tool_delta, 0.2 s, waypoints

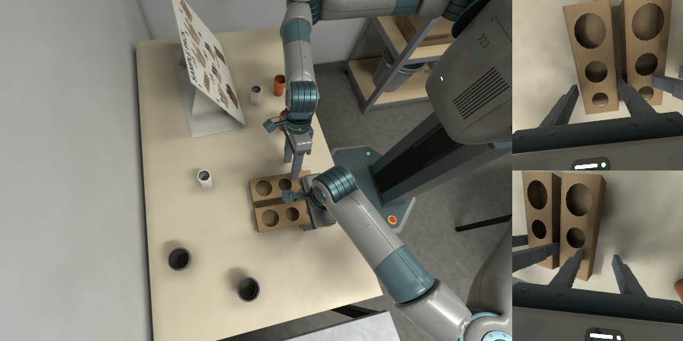R 157 742 329, 6 95 -31, -19 32 93, 63. L 187 742 182, -1 100 3, -19 -3 98, 82. Camera 779, 6 92 39, 100 -6 0

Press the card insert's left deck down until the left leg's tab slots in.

R500501502499500500499 L500500501500500500499
